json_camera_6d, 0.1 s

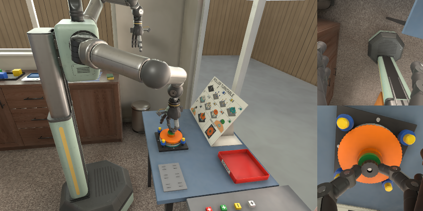R 73 129 1024, -4 88 48, -45 -44 77, 23, tips 0 -22 144, 23 82 143, 0 19 146, -23 80 144. L -148 -421 1329, -4 87 48, 34 47 -82, 126, tips 0 76 145, 23 -74 147, 0 -74 147, -23 -74 147. Base. Camera 696, 4 -87 -48
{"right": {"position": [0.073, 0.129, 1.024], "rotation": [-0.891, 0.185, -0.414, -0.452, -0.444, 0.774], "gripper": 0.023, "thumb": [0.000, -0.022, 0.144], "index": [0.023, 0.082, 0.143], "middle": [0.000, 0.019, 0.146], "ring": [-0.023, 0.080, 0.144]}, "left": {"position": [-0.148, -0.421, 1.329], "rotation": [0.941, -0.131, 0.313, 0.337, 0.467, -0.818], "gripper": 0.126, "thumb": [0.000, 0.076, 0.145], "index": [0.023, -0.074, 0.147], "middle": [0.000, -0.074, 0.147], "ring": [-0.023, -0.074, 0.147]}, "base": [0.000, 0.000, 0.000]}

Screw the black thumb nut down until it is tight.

{"right": {"position": [0.073, 0.129, 1.023], "rotation": [-0.999, -0.030, -0.023, -0.006, -0.477, 0.879], "gripper": 0.008, "thumb": [0.000, -0.014, 0.142], "index": [0.023, 0.079, 0.144], "middle": [0.000, 0.005, 0.141], "ring": [-0.023, 0.077, 0.145]}, "left": {"position": [-0.148, -0.421, 1.329], "rotation": [0.941, -0.132, 0.312, 0.337, 0.467, -0.818], "gripper": 0.126, "thumb": [0.000, 0.076, 0.145], "index": [0.023, -0.074, 0.147], "middle": [0.000, -0.074, 0.147], "ring": [-0.023, -0.074, 0.147]}, "base": [0.000, 0.000, 0.000]}
